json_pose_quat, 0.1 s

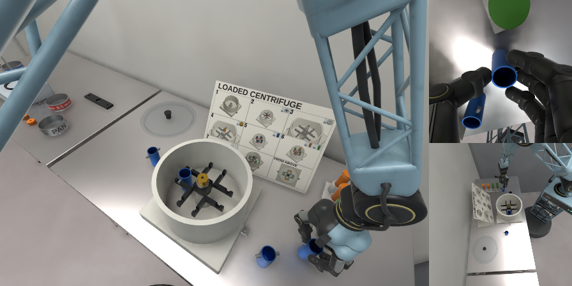R 214 -564 91, 0 0 -100, -91 -40 0, 33, tips 0 -24 175, 30 17 176, 0 32 179, -30 19 176. Camera 111 -277 640, 66 -13 -74, -18 -98 1
{"arm": {"position": [0.214, -0.564, 0.091], "rotation": [0.001, 0.838, -0.546, 0.001], "gripper": 0.033, "thumb": [0.000, -0.024, 0.175], "index": [0.030, 0.017, 0.176], "middle": [0.000, 0.032, 0.179], "ring": [-0.030, 0.019, 0.176]}}

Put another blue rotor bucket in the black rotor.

{"arm": {"position": [0.214, -0.564, 0.118], "gripper": 0.018, "thumb": [0.000, -0.022, 0.174], "index": [0.030, 0.021, 0.177], "middle": [0.000, 0.021, 0.176], "ring": [-0.030, 0.023, 0.177]}}
